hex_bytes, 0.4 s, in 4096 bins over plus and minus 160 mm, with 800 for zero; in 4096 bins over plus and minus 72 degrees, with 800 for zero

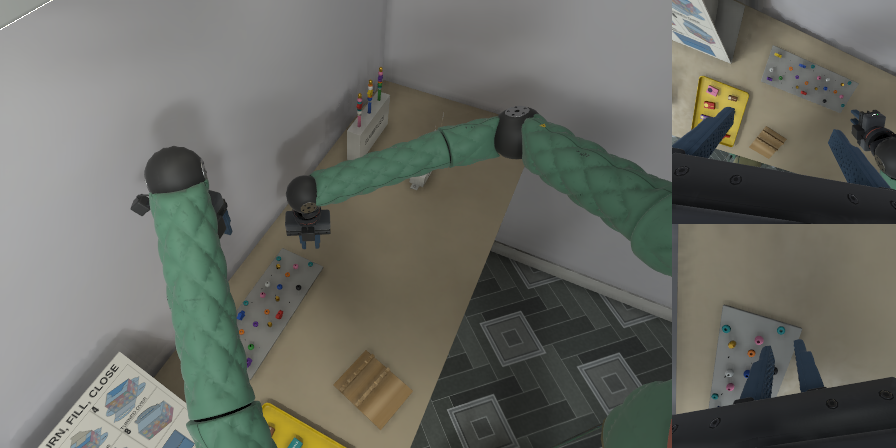R -92 1015 701, 0 100 2, 100 0 4, 24. L -247 702 465, 0 100 0, 33 0 94, 110. Base. Camera 1123, -2 80 60, 100 2 0

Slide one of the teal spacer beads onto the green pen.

7CB7CBA247F37EA7FDC777F88087FC800800800000800800800
